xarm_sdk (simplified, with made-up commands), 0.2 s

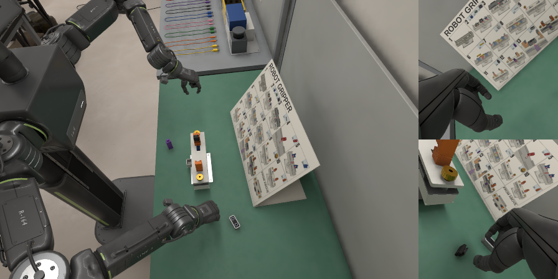R 520 -292 105, -1 0 -100, 85 52 -1, 20, tips 13 16 104, 13 62 105, 5 37 62, -9 34 55, -18 32 50. L 495 195 201, 0 -1 -100, -100 -1 0, 18, tips 13 -18 105, 13 -61 106, 5 -37 62, -8 -34 55, -18 -33 50. Base. Camera 562 -533 912, -2 56 -83, 100 -7 -7
right.set_servo_cartesian([519.9, -291.6, 104.7, -179.4, -0.4, 121.4])
right.set_gripper_position(214)
right.move_thumb(12.9, 16.2, 104.3)
right.move_index(12.8, 61.7, 105.4)
right.move_middle(5.4, 36.6, 62.3)
right.move_ring(-8.5, 34.3, 55.2)
right.move_little(-18.1, 32.4, 49.9)
left.set_servo_cartesian([495.4, 194.9, 201.2, 179.9, -0.3, -89.4])
left.set_gripper_position(194)
left.move_thumb(12.6, -17.9, 104.7)
left.move_index(12.7, -61.1, 105.7)
left.move_middle(5.1, -36.7, 62.2)
left.move_ring(-8.1, -33.7, 55.3)
left.move_little(-17.9, -32.9, 49.8)
base.move(0.0, 0.0, 0.0)

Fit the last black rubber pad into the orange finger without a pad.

right.set_servo_cartesian([526.0, -286.9, 67.8, -179.9, 0.0, 123.1])
right.set_gripper_position(212)
right.move_thumb(13.0, 16.1, 104.3)
right.move_index(12.8, 61.5, 105.4)
right.move_middle(5.3, 36.1, 61.9)
right.move_little(-17.9, 32.4, 49.8)
left.set_servo_cartesian([495.3, 195.8, 201.0, 180.0, -0.2, -89.4])
left.move_thumb(12.7, -18.5, 104.8)
left.move_index(12.6, -60.9, 105.6)
left.move_middle(5.1, -36.8, 62.4)
left.move_ring(-8.2, -33.8, 54.5)
left.move_little(-17.7, -32.9, 49.8)
base.move(0.1, 0.1, 0.0)
